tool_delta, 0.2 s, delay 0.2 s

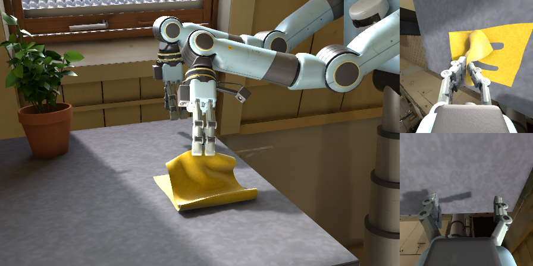R -88 323 1284, 0 100 0, -28 0 96, 104. L -9 306 897, -1 81 -58, -21 57 80, 3. Camera 380, -1 28 96, 100 5 0

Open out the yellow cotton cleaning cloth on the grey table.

R500498499502500500500 L500500500500500500498
